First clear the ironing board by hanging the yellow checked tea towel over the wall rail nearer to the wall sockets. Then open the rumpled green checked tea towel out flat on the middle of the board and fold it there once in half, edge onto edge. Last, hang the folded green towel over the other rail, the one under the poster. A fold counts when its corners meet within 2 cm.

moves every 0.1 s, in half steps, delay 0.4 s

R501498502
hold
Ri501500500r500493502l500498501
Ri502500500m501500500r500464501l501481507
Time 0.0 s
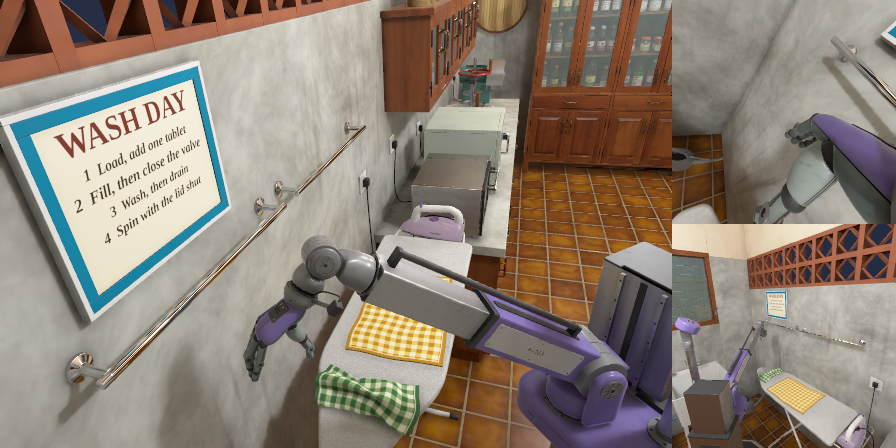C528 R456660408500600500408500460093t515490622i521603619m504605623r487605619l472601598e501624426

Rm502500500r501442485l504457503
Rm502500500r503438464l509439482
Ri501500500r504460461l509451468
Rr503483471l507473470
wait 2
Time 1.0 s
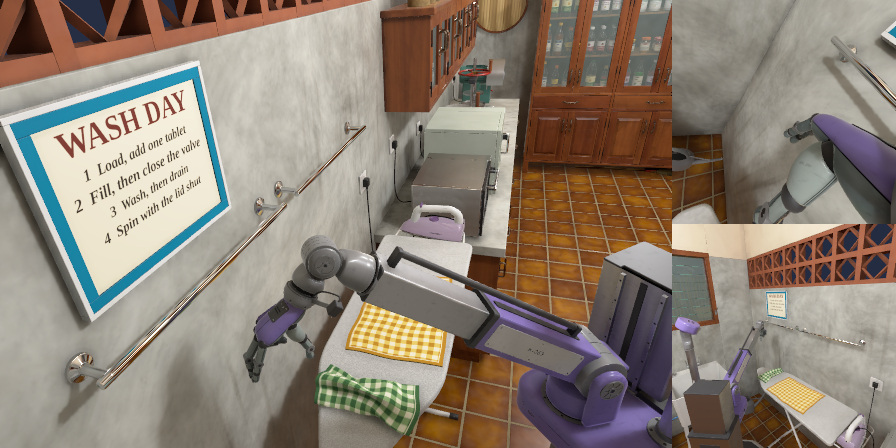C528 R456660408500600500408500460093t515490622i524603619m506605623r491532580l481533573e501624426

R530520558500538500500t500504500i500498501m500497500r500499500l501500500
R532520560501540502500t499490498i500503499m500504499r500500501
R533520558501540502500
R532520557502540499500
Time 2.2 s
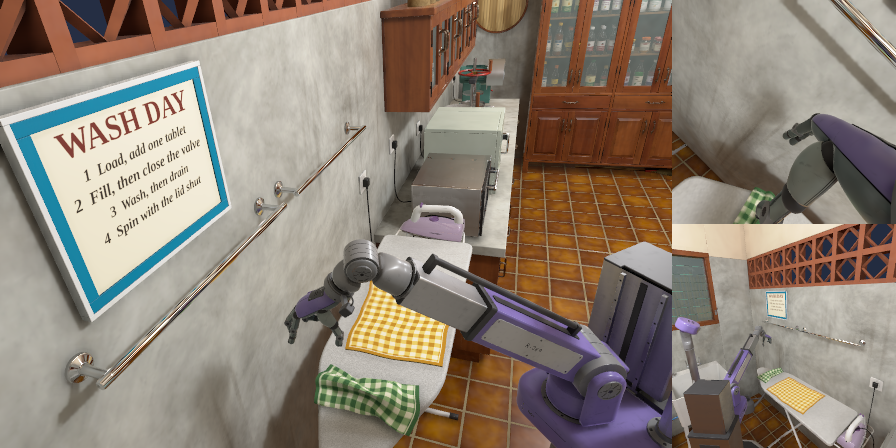C528 R471672437499600500404499529090t515495622i523599620m506601623r492531578l482532570e521637435

R530520558502540499500
R530522558502542499500
R532522560502540499500
R532522560502540499500
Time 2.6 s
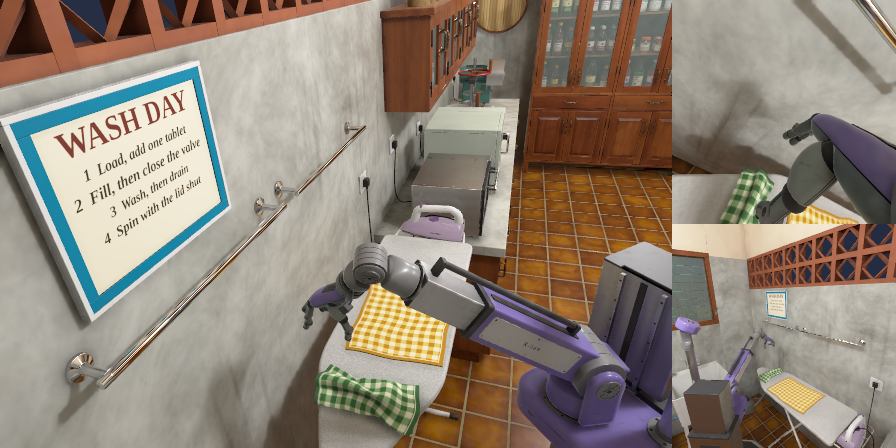C528 R478676449499600500416499555090t515495622i523599620m506601623r492531578l482532570e525641439

R530520558500540500500
R530520558500540500500
R530520558502540499500
R532522560502540499500
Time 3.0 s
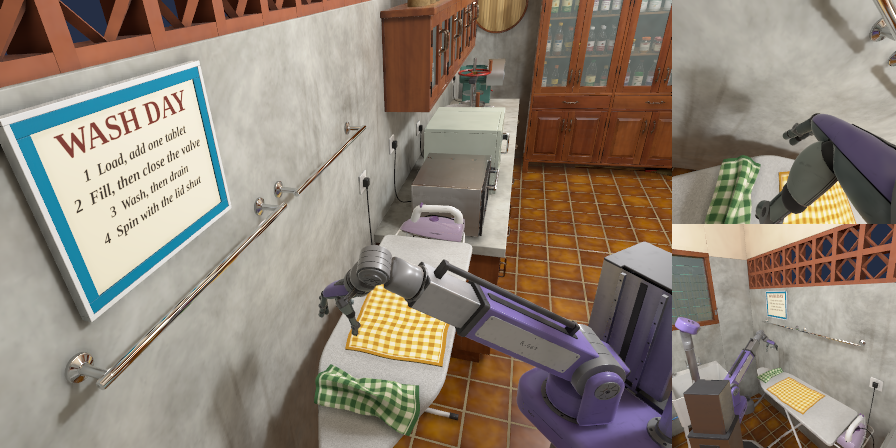C528 R484681461500600501435499576090t515495622i523599620m506601623r492531578l482532570e526645443

R530524558502540499500
R532526560502540499500
R534530560502540499500
R536534561502540499500
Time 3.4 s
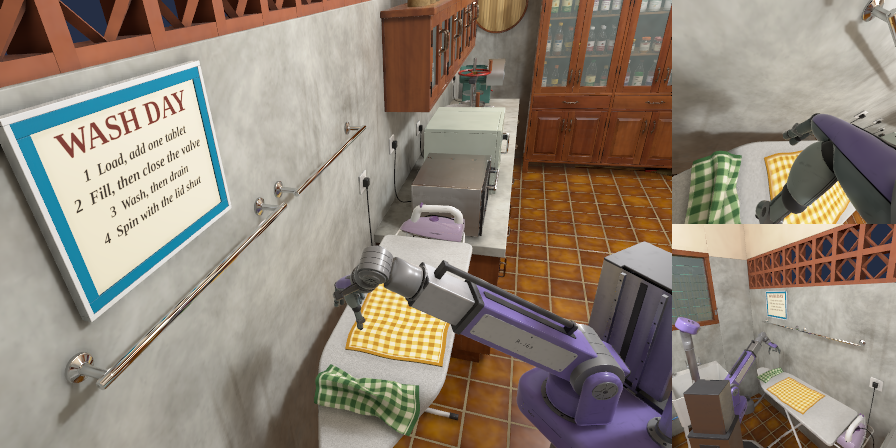C528 R490685473500600500459499591090t515495622i523599620m506601623r492531578l482532570e527649449

R540542563502542499500
R543548563500540500500
R546560564500538500500
R550568565502538499500
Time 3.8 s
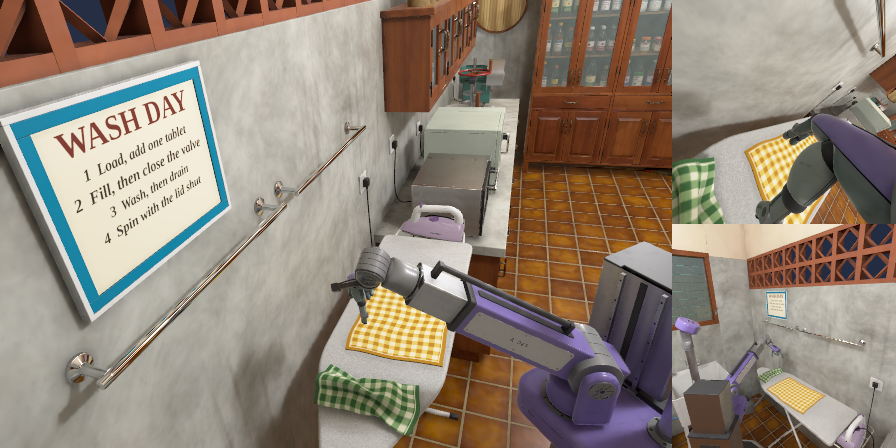C528 R497691486500600501487499599090t515495622i523599620m506601623r492531578l482532570e526654457

R551578561502534499500
R552586556502528499500
R548590548500522500500
R546588542500518500500
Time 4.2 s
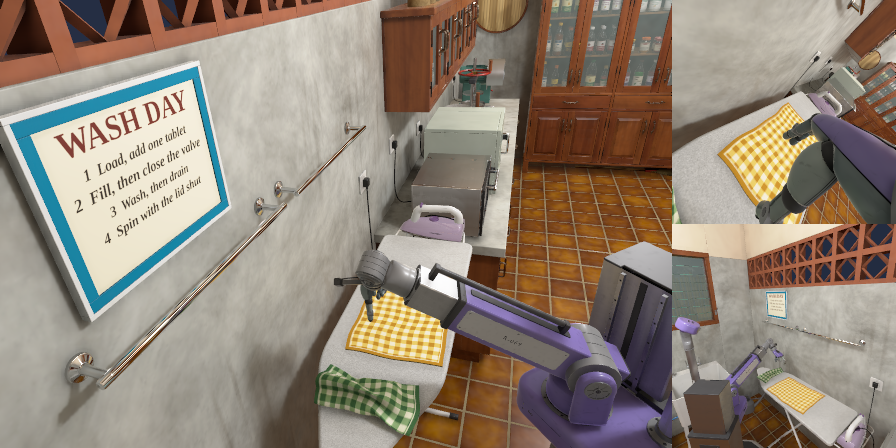C528 R506702499500600501515499599090t515495622i523599620m506601623r492531578l482532570e528665467

R541578533502512499500
R533562524502510499500
R520538515
R508514506
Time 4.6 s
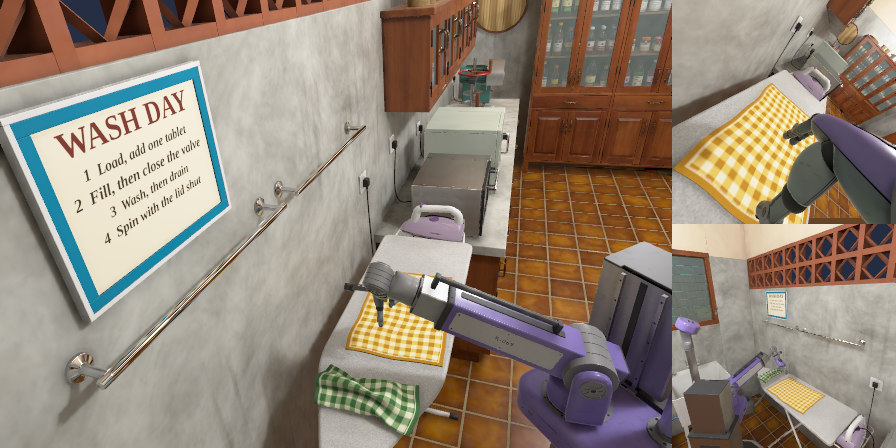C528 R516720510500600501534499594090t515495622i523599620m506601623r492531578l482532570e534680476

hold
hold
hold
R503516503
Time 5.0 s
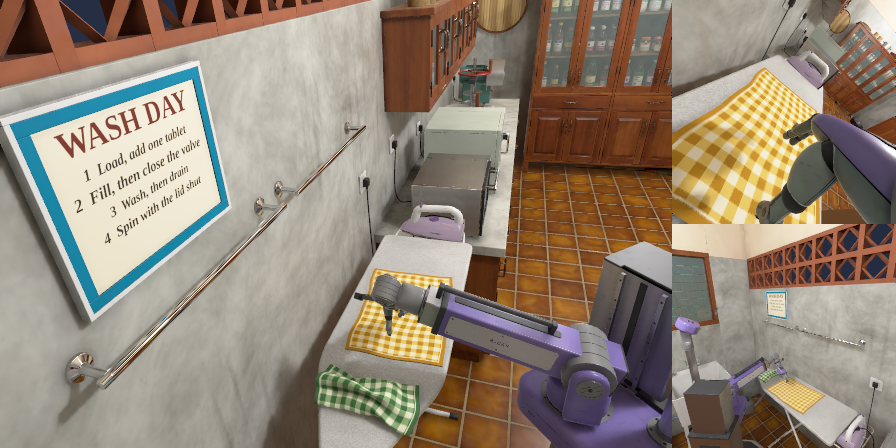C528 R522732514501600501539499592090t515495622i523599620m506601623r492531578l482532570e537688478

R502534506
R504546507
R505550509
R505546506
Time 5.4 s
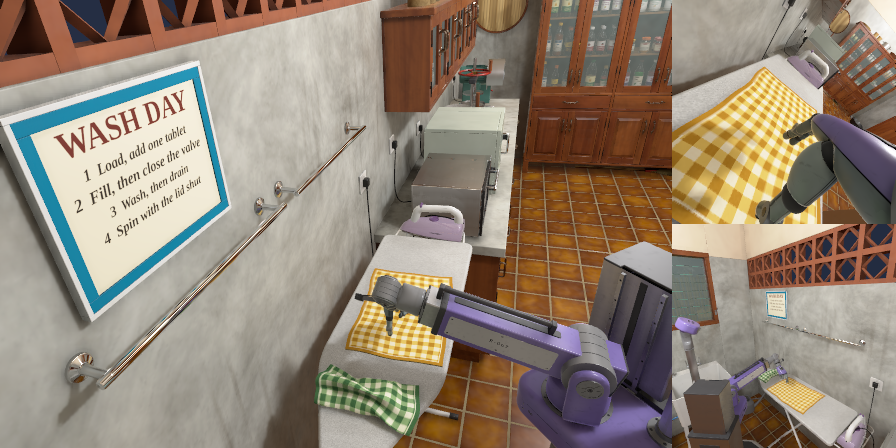C528 R522733515501600501539499592090t515495622i523599620m506601623r492531578l482532570e537689478

R503540503
R501534502
R500526500
R500516500
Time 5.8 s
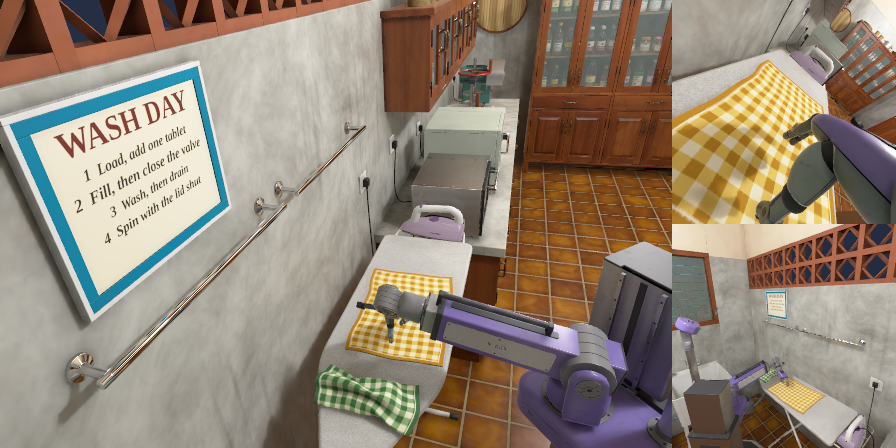C528 R523743516501600501539499592090t515495622i523599620m506601623r492531578l482532570e538697480

hold
Rm500499500
Rt500501501
hold
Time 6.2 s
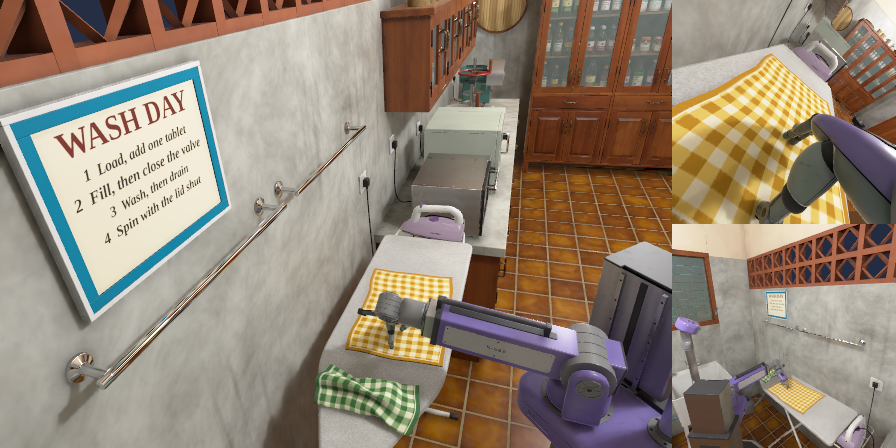C528 R523747517500600501539499592090t515495622i523599620m506601623r492531578l482532570e539700480

R499510498t500505501i500497501m500495501
R499508498t500506500i500496501m500494500
R499506498i500496501
Ri500496501
Rt501500500m500493500
Rm500493501
Ri500496501m500493501
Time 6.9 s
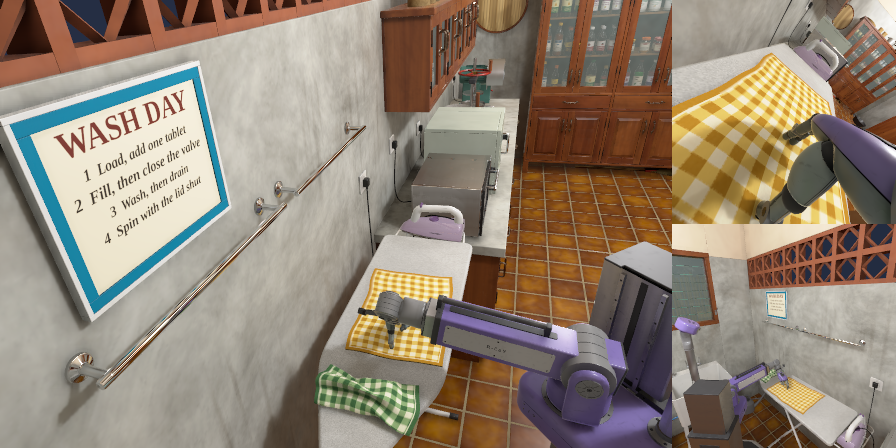C528 R523747517500600500539500592088t515495622i523597621m506600622r492531578l482532570e539700480

Ri500496501m500493501
Rt500501500i500496501m500494500
Ri500495501
Ri500495500
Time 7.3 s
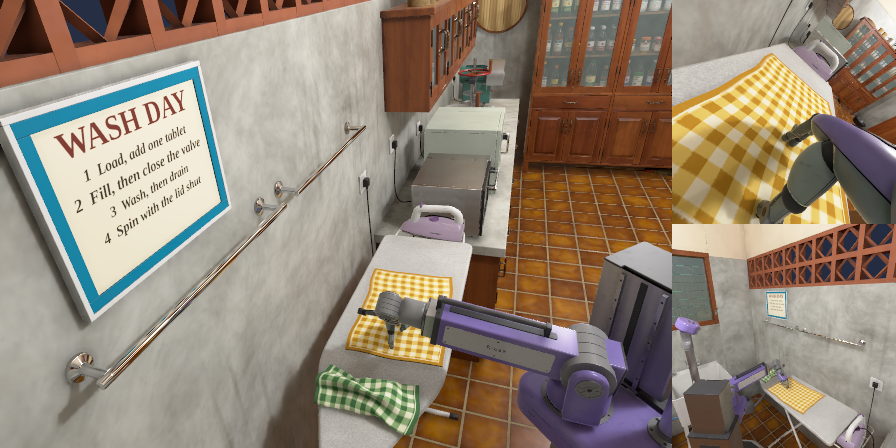C528 R523747517500600500539500592084t515495622i523594622m506595622r492531578l482532570e539700480

Rm500494500
Ri500495500
Ri500492500m500494500
Ri500491500
Ri500491500
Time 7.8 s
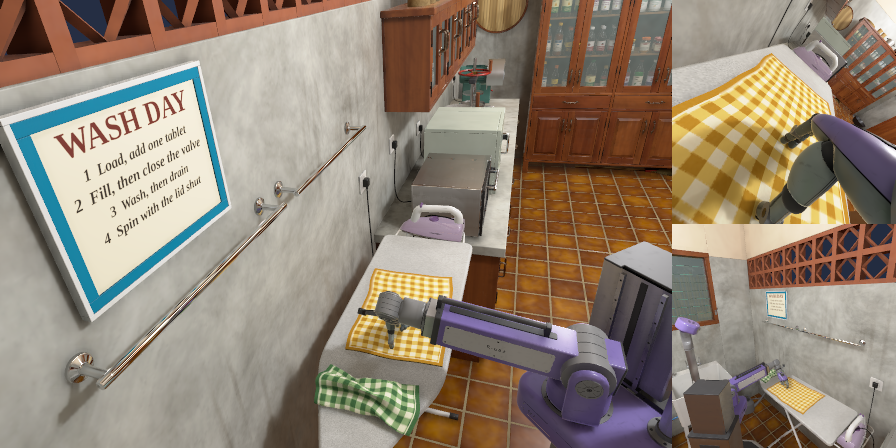C528 R523747517500600501539499592081t515494621i523589622m506592622r492531578l482532570e539700480

Ri500492500m500495500
Ri500493500m500495500
Ri500493500m500495500
Rm500495500
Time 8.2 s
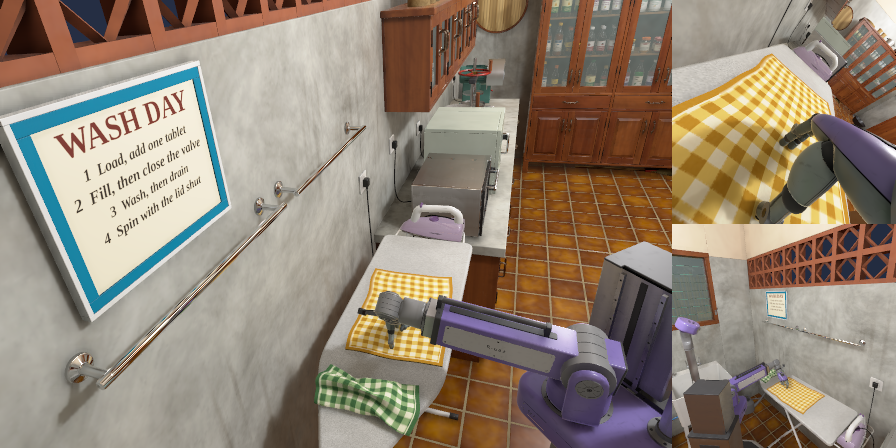C528 R523747517500600501539499592076t515494621i524582622m506590622r492531578l482532570e539700480

Rm500495500
Ri500495500m500495500
hold
Rm500495500
Ri500495500
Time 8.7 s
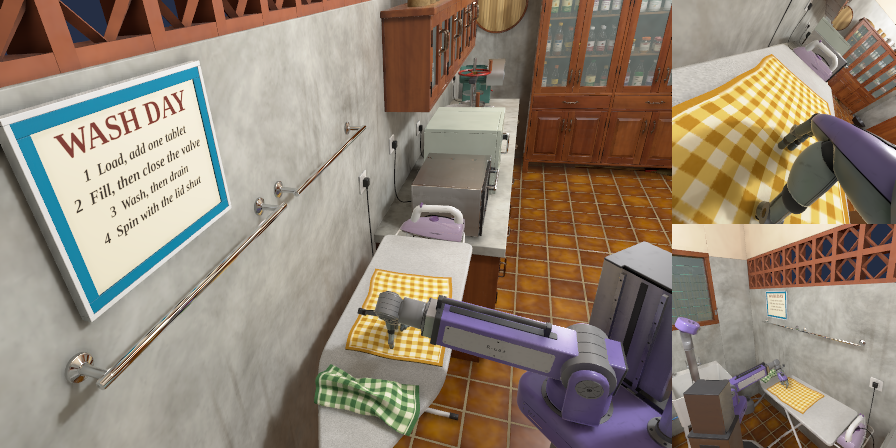C528 R523747517500600501539499592072t515494621i524577623m507586623r492531578l482532570e539700480

Rm500495500
hold
Ri500495500m500495500
Ri500495500
Ri500494500
Ri500493500m499495500
Ri500492500
R499496498i499496499m499495500
R499476498m500495500
R497452503m500495500
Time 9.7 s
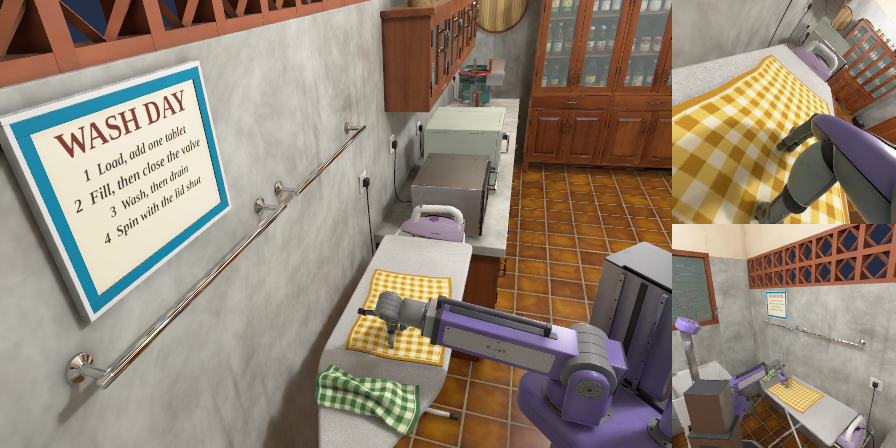C528 R523747517500600501539499592069t515494621i524574623m507583623r492531578l482532570e539700480

R494432508503496500500m500495500
R486420517504492499500i500502500m500495500
R478410529506490498500i500503500m500495500
R471402537509488498500m500495500
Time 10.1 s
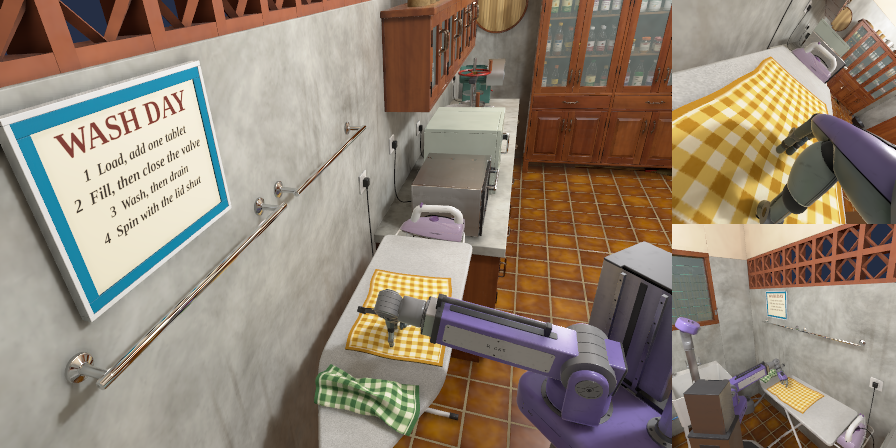C528 R523742517501600501539499592063t515496622i523570623m506578623r492531578l482532570e538696480

R469400541510486497500i500502500m500495500
R469400541512482498500i500502500m500495500
R472398542513480500500m500495500
R475398539514478498500i500502500m500495500
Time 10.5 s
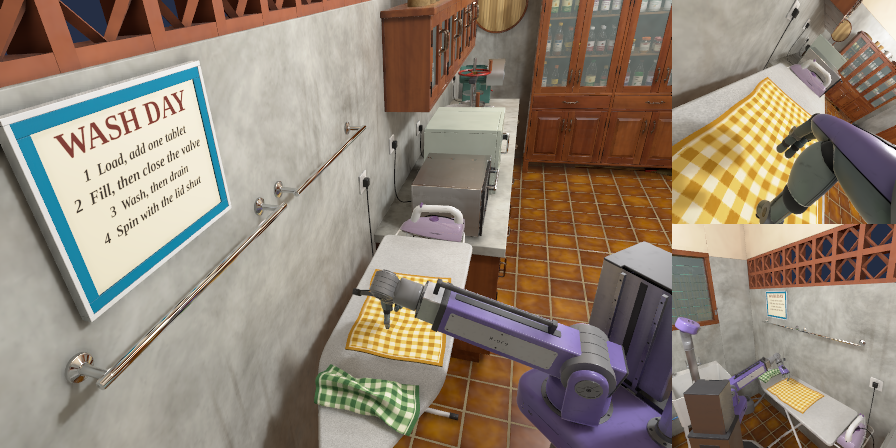C528 R519724522501600505533495594061t515496622i523572623m506572623r492531578l482532570e535683483

R481398537516478500500m500495500
R483396535518474500500i500502500m500495500
R488392536520472502500m500495500
R491394533521470503500m500495500
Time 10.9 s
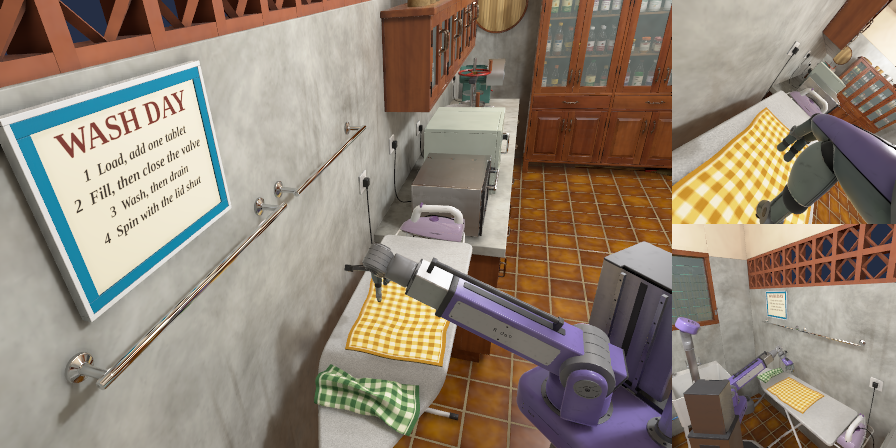C528 R513704531502599513520487597059t515496622i523574623m506565623r492531578l482532570e532667487

R494396531524468504500m500495500
R496396529524466504500m500495500
R497396531523466502500m500495500
R497398531523468502500t500501501
